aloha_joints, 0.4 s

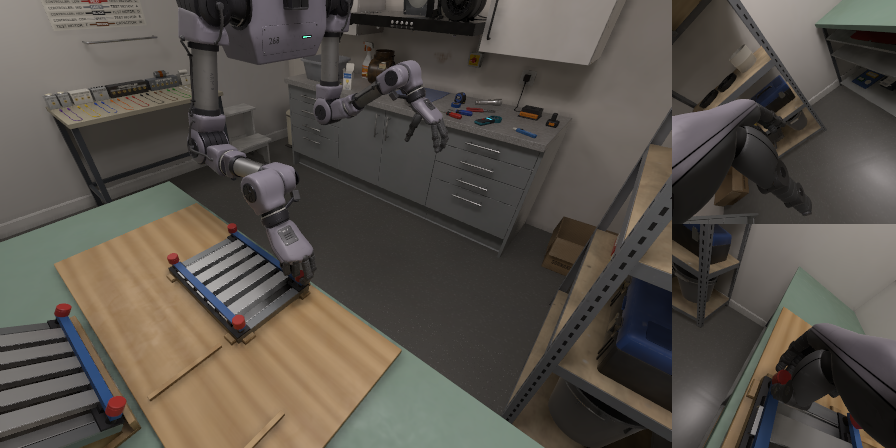R joints -8 11 104 6 -60 10, 443 -333 73, 0 2 -100, 99 -11 0, 18, tips 15 31 124, 22 62 125, 5 65 126, -11 40 61, -27 38 55. L joints -5 -4 131 -3 -89 -2, 410 261 214, 0 0 -100, -100 0 0, 96, tips 15 12 123, 26 -105 124, 5 -106 125, -16 -106 122, -40 -102 103. Torso joints 655. Base. Camera 870 -701 634, -53 61 -60, 75 66 2
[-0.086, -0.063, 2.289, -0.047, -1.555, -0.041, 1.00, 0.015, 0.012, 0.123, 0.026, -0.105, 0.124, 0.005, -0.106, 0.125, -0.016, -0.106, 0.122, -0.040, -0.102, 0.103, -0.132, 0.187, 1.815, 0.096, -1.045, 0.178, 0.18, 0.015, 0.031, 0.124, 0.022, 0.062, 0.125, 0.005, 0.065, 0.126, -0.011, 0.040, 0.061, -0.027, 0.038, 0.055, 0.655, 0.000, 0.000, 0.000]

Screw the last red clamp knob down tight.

[-0.090, -0.065, 2.290, -0.048, -1.555, -0.042, 1.00, 0.015, 0.012, 0.123, 0.026, -0.105, 0.124, 0.005, -0.106, 0.125, -0.016, -0.106, 0.122, -0.040, -0.102, 0.103, -0.009, -0.061, 1.618, -0.616, -1.284, 1.084, 0.03, 0.016, 0.042, 0.121, 0.021, 0.055, 0.123, 0.005, 0.054, 0.122, -0.011, 0.041, 0.058, -0.027, 0.038, 0.053, 0.655, 0.000, 0.000, 0.000]
